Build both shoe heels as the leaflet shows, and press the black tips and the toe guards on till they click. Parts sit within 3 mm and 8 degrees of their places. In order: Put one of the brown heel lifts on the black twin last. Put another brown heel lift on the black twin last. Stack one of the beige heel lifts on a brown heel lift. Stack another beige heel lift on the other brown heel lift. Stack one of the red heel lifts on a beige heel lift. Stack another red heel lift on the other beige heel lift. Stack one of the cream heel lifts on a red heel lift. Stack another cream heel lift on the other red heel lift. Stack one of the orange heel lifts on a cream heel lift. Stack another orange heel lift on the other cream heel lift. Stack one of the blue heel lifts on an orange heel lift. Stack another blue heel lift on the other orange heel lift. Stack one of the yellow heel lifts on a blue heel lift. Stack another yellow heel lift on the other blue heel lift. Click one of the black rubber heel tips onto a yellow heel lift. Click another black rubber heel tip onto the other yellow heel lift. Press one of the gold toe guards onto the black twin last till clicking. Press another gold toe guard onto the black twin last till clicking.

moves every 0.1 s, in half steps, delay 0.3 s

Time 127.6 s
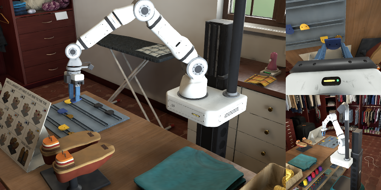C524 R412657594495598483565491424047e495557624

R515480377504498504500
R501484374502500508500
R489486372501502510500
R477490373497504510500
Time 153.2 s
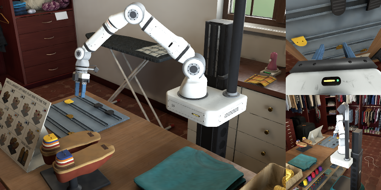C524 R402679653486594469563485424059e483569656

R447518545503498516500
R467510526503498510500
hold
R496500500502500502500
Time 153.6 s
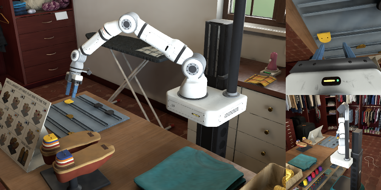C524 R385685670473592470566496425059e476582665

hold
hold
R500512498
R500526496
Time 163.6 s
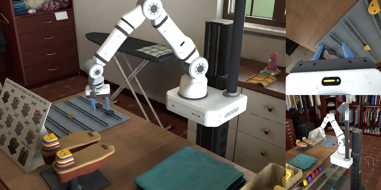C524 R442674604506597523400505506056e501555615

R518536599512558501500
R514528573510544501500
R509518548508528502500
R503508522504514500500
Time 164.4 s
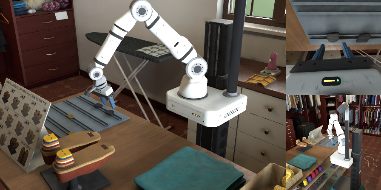C524 R447686636524594525427500568056e492559630

R502514502
R502528502
R502534502
R502534500
R502526500
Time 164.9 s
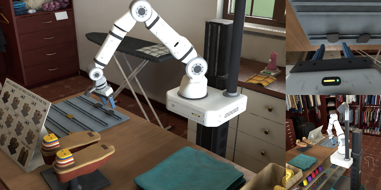C524 R447687636523594525427500568056e491560630

R502518500
R500508500
hold
hold
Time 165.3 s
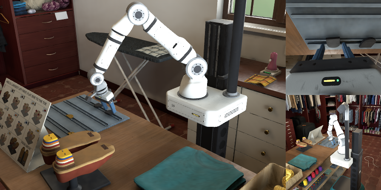C524 R448694636524594525427500568056e487564630

R500500500500500500460
R500500500500500500460
R500500500500500500460
R500500500500500500460
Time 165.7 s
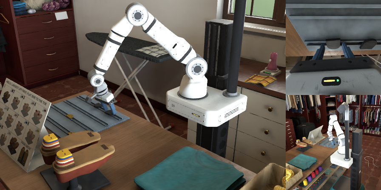C524 R448695636523594525427500568056e487564629

R500500500500500500490
R500500500500500500490
R500496500500500500490
R500484498
R500466494500498502500
R497444476500496506500
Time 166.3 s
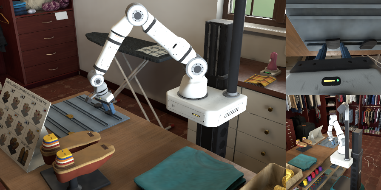C524 R448695636523594525427500568043e487564629

R492428458499494510500
R488426437497486516500
R484432425493478522500
R483440413493476522500
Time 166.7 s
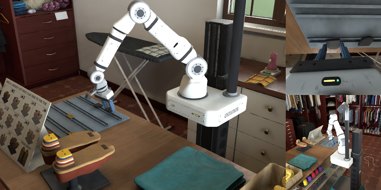C524 R447689634521594525426499567042e491560629

R481446409495478516500
R478452405495474512500
R476458401494466508500
R478460401494454504500
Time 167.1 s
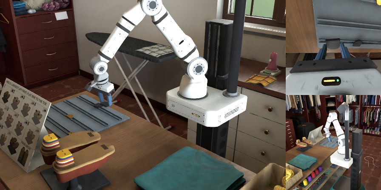C524 R444674619504597524418490557042e503551624

R476466399496442500500
R472468399496432496500
R472472399498426494500
R470472400500422494500
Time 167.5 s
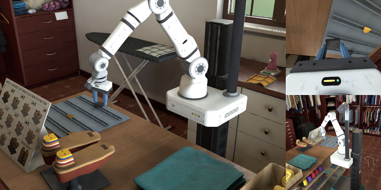C524 R440665599493598520408486536042e509549617

R470476398500418494500
R468478398502414494500
R466480400502410496500
R464480398502408498500
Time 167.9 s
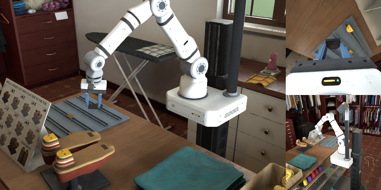C524 R434659578487598514402489485042e509552610

R460482400502408500500
R458486400504410502500
R456488400504412504500
R456490398502414506500
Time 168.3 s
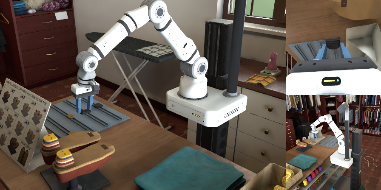C524 R427654557484598506430493429042e505558602

R454490400500416508500
R452492401501422512500
R450494405501428514500
R453498413499436516500
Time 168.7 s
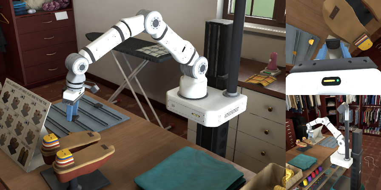C524 R418651536480598497486495401042e499568593

R458500426499444516500
R469500446499458514500
R480502465499472510500
R489500485498486506500
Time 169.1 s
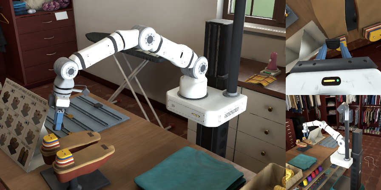C524 R408650516476596487538497408042e493583584

hold
hold
hold
R500506500
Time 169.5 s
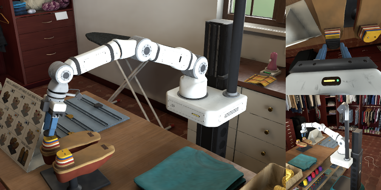C524 R404650508472594480558500419042e490592580

R498512500
R498514500
R500510500
R502508500
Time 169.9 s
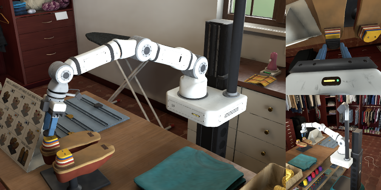C524 R403650508472594480558500419042e490592580

R502508500
R500508500
R498508500
hold
